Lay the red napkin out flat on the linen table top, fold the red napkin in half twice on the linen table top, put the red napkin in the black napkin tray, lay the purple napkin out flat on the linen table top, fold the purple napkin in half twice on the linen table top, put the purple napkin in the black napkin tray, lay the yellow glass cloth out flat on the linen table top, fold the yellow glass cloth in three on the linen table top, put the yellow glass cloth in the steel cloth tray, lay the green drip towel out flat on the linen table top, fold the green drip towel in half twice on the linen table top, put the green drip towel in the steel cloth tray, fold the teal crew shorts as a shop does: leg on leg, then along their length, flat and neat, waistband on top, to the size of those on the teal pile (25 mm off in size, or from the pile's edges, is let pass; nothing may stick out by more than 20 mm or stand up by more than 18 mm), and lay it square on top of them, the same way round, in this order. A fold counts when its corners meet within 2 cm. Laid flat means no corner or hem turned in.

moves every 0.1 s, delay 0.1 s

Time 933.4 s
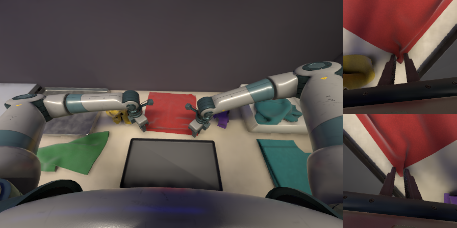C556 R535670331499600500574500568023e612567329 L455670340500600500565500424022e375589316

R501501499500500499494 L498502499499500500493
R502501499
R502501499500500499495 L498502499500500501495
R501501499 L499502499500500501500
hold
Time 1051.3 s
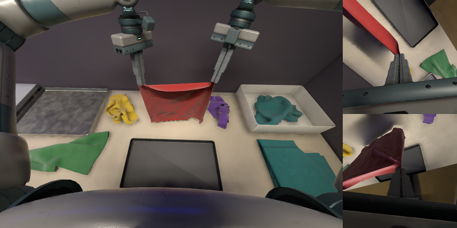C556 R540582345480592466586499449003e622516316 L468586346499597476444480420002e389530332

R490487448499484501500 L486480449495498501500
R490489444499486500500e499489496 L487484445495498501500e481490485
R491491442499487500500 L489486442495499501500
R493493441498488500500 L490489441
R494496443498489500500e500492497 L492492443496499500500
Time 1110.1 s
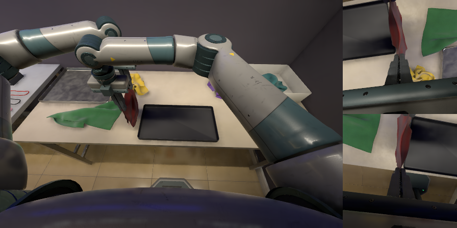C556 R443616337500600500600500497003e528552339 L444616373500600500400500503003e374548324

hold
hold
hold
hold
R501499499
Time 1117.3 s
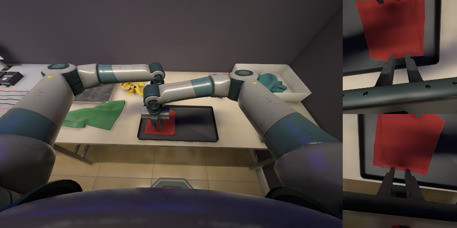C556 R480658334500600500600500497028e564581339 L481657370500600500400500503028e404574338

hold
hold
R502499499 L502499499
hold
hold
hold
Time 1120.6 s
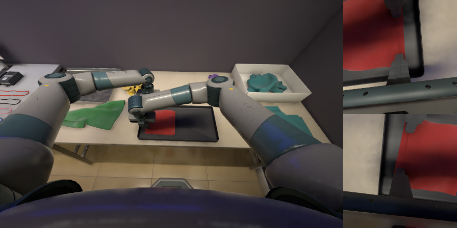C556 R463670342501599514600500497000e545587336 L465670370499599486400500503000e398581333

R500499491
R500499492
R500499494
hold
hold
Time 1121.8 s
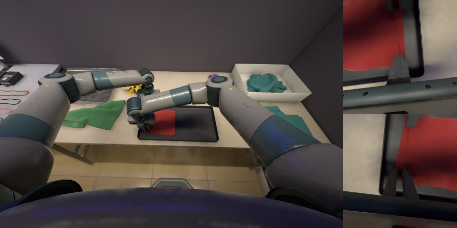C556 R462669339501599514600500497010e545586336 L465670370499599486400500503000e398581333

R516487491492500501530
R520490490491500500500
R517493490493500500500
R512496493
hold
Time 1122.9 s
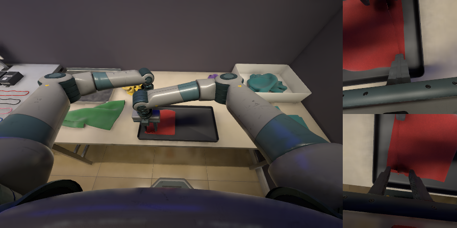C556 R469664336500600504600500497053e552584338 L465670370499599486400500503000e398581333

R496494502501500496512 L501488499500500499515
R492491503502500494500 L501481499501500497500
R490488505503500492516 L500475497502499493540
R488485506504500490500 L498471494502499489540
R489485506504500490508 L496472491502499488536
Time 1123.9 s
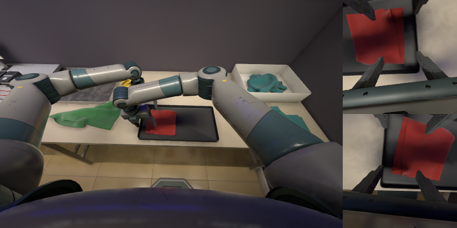C556 R463657339517598510598483496091e535577338 L464657367517598490401517502090e384577327

hold
hold
R506502495499500503487 L504502500501500503488
R512505492497500507462 L509506503503500506461
R519511489495500512500 L514512506506500511500
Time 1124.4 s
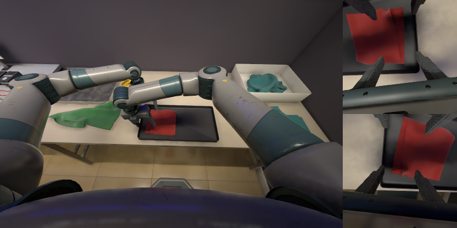C556 R464658339516598509599484497067e536577338 L465657367516598490401516502072e384577327

R522515488493500515488 L516516507508500514483
R519519489493500515500 L515519505508500514500
R514521492495500512500e541527496 L512520503507501511500
R508522494497500507500 L507521501504500507500
R503520496 L503520500
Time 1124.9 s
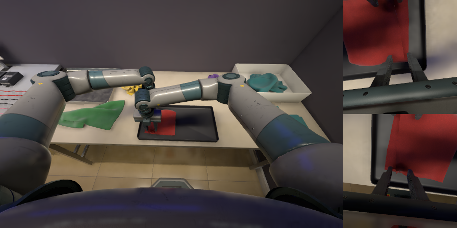C556 R470664335498600501600502497041e554584338 L469664370499600499400499503040e394578333

R501515498 L501515500
R501511499 L501511499
hold
R501503499
hold
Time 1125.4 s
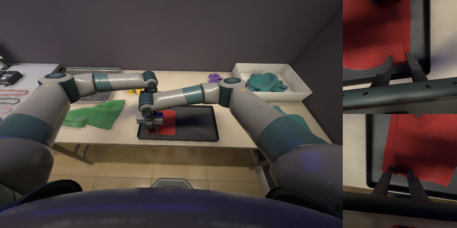C556 R471669334496600501600504497041e557588337 L470669370497600500400497502040e398581333

hold
R502500499500500500494 L502499499500500500493
R502500499500500500490 L502499499500500500490
R503500499 L503499499
R504500499500500501494 L503499499501500500495
R504499499 L504499499
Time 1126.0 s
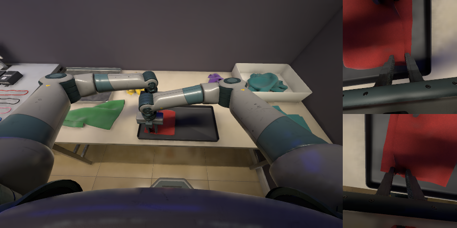C556 R471669334497600501600503497031e557588337 L470669370497600500400497502030e398581333

R504499499500500500496 L504499499500501500495
R505500499500500500500 L505499499
R505500499500500500495 L504499499500500500496
R505500499 L504499499
R504499499500500500496 L504499498500500500495
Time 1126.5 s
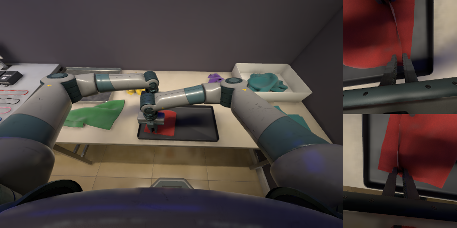C556 R473669334496600501600504497016e559588337 L472669370497600500400497503017e399581334

R504500499 L504499498
R504500499500500500493 L504500499500500500496
R504500499500500500493 L505500499
R505500499500500500494 L505500499500500501495
R505500499500500500494 L505499499
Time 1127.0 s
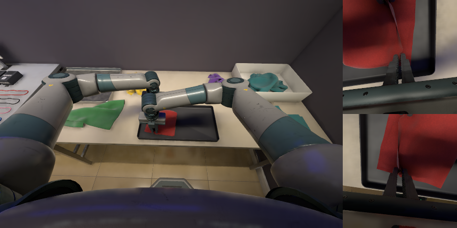C556 R474669334496600501600504497013e560588337 L473669370497600500400497503008e400582334

R505500499500500500494 L505500499
R504500499
R503500499
hold
hold
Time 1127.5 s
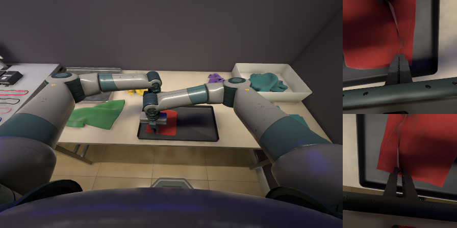C556 R475669334496600501600504497013e561588337 L474669370497600500400497503002e402582335

hold
R502497499 L502496499501500499500
R504493499 L504493499
R505487499500500499500 L505487499
R506482499500500498500 L506482499500500499500
R507480499 L507479499500500498500
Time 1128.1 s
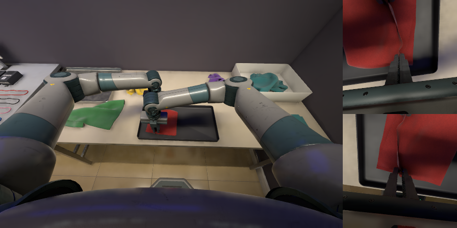C556 R476667334497600501600503497013e562587337 L475667370498600501400498503002e402581335

R507480499500500498500 L506479500
R506482499500500498500 L506482500
R505485499 L505486499500500499500
L504491498
R502495499
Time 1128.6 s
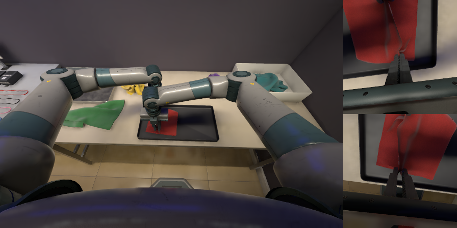C556 R479660334499600501600501497013e563582339 L478660370500600501400500503002e401578336

hold
hold
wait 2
R498500501500500498500 L499499499499500499500
R494501504501500497500 L498499500498500497500
R488501507503500495500 L496500500497500495500
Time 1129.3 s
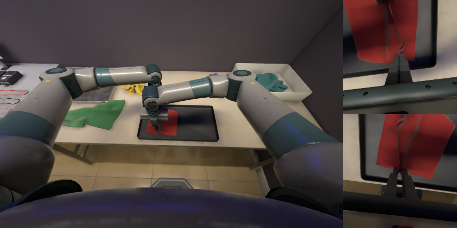C556 R479659334500600500600500497013e563582339 L478659370500600500400500503002e401578336

R484502509504500493500 L494501500496500493500
R481503511506500491500 L493502499494500492500
R482504511506500491500 L492502499494500491500
R484506512506500491500 L494501500494500491500
R487507512505500492500 L494501500495500492500
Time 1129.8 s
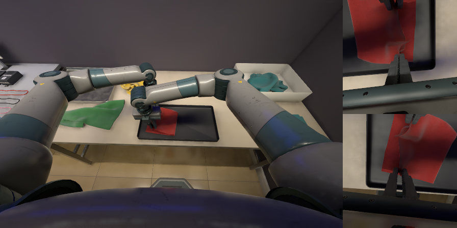C556 R473661338510599505599490497013e549580339 L475660370510599494401510503002e396579333

R490509510 L496502500
R493510508 L496503500
R495511507 L497502500500500499500
R496511505501500500500 L497502500
R497510504 L498501500
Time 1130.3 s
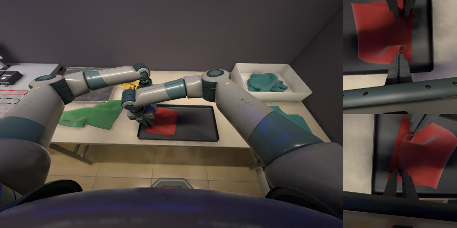C556 R468665343517598509598483496013e539580337 L473661370517598489401517502002e393581331

R498509502 L499501500
hold
hold
R501500499
hold
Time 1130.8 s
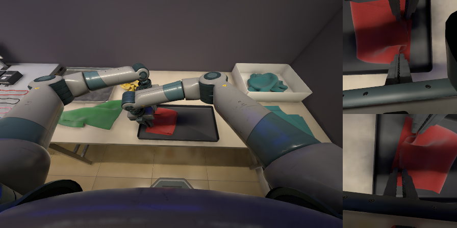C556 R467668344518598510598483496013e538582337 L472662371517598490402517502002e392581330

hold
L500500500
L499502502
L499504504
L499505506
L499507506
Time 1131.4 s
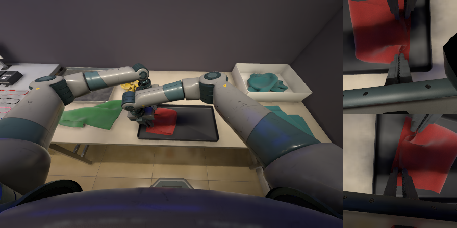C556 R467668344518598510598483496013e538582337 L472663372517598489402517502002e392582330

L499509505e505502502
L499510503
R501499499 L499510501
L500509500
L500507499
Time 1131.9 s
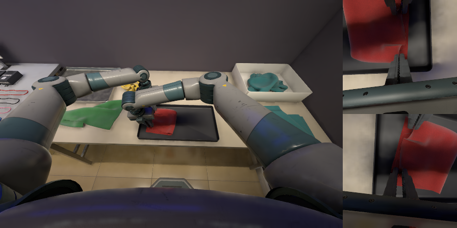C556 R467668344518598510598483496013e538582337 L471667374517598489402517502002e394583331

L501504499
hold
L501500499
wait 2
R501499498
R500499496
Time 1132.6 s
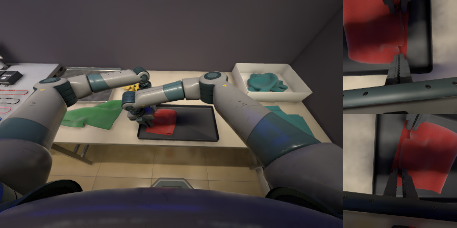C556 R467668344518598510598483496013e538582337 L471669374517598490402517502002e394584330

R500499494
R500499492
R500499491
R500499491
R500499490
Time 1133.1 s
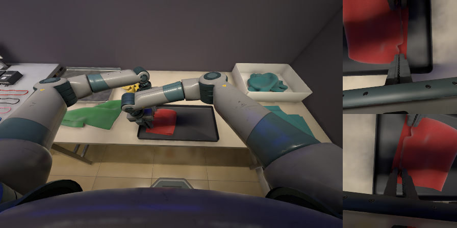C556 R467668342518598510598483496013e538582336 L471669374517598490402517502002e394584330

R500499490
R500499490
R500499491
R500499492
R500499494
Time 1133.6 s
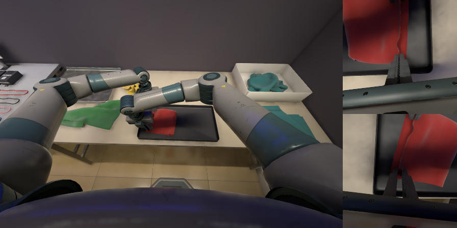C556 R466668338518598510598483496013e537583336 L471669374517598490402517502002e394584330

hold
R501499497
hold
hold
hold
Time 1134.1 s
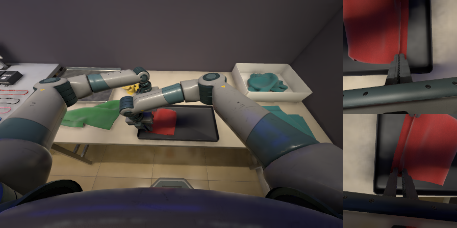C556 R466668337518598510598483496013e537583336 L471669374517598490402517502002e394584330

R501496499500500500509 L501496499500500500515
R502493499500500500517 L502493499500500500520
R502489500 L501488499
R501486499 L500486499
R498484499 L496484499
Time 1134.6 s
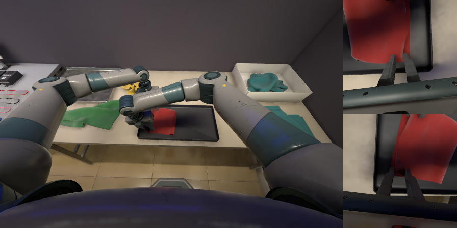C556 R467666337518598510598483496030e537582336 L471666374517598489402517502022e394583330

R496484499500500501518 L493484498500500500517
R496484499499500503500 L495483498502500503500
R498483499497500506513 L499482498503500506511
R502485499496500508500 L505483497504500508500
R505488500496500509500 L508485497504500508500
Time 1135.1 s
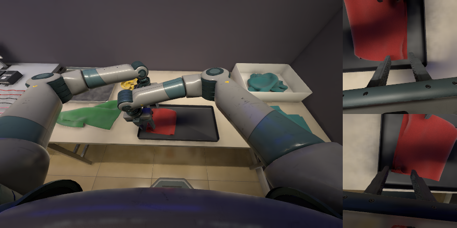C556 R465660337514599508599486497061e539579338 L470660374513599492401514502050e392579331

R505492499 L507490497503500506500
hold
hold
hold
hold
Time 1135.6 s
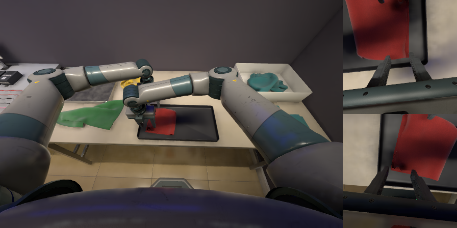C556 R466657337507600505600493497061e545578339 L471657373507600495400507503050e394576333

hold
hold
hold
R502499500 L502499498
hold
hold
